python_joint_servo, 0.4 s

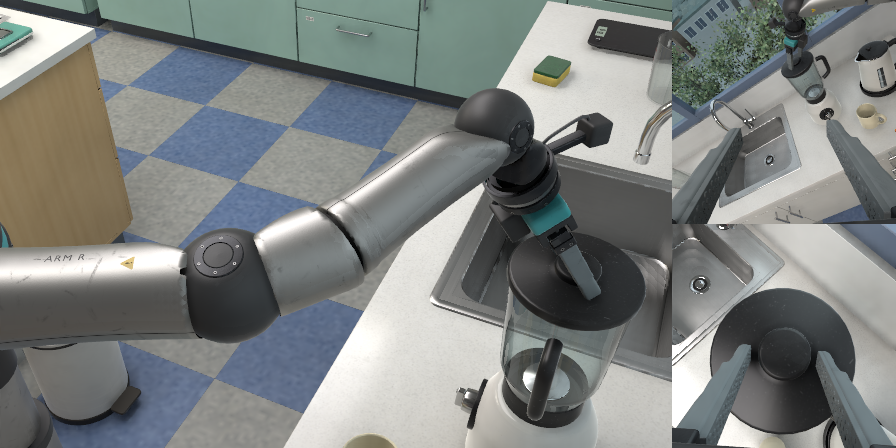R joints 93 28 -78 47 -110 73 25, 666 -245 382, 52 -5 -86, -10 -99 0, 62. L joints 39 113 8 130 -43 47 -28, 310 156 632, 67 -60 -44, -74 -51 -44, 80. Torso joints 475. Camera 230 -711 942, 25 72 -65, 94 -34 -1
right.servo_j([1.623, 0.489, -1.361, 0.824, -1.923, 1.277, 0.438])
right.gripper.move(0.062)
left.servo_j([0.684, 1.979, 0.141, 2.274, -0.743, 0.815, -0.481])
left.gripper.move(0.080)
torso.move(0.475)

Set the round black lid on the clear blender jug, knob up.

right.servo_j([1.649, 0.516, -1.358, 0.882, -1.920, 1.318, 0.464])
right.gripper.move(0.080)
left.servo_j([0.685, 1.979, 0.141, 2.275, -0.742, 0.816, -0.481])
